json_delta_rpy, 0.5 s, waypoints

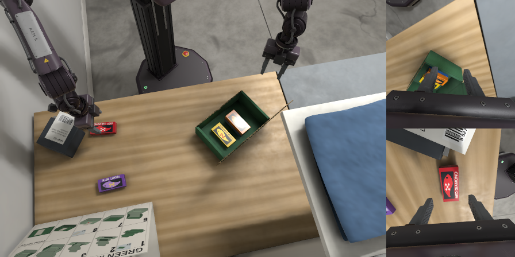R 249 -573 90, 9 11 -99, -77 64 0, 70. L 587 -8 172, 11 -27 -96, 90 44 -1, 51. Base. Camera 753 -583 1054, -23 24 -94, 71 71 1

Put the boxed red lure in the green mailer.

{"right": {"position": {"x": -0.9, "y": 0.1, "z": -73.6}, "rotation": {"roll": -0.1, "pitch": 0.0, "yaw": -0.1}}, "left": {"position": {"x": 0.0, "y": 0.4, "z": 0.3}, "rotation": {"roll": -0.1, "pitch": 0.0, "yaw": 0.0}}, "base": {"forward": 0.0, "left": -0.2, "turn_left": 0.0}}
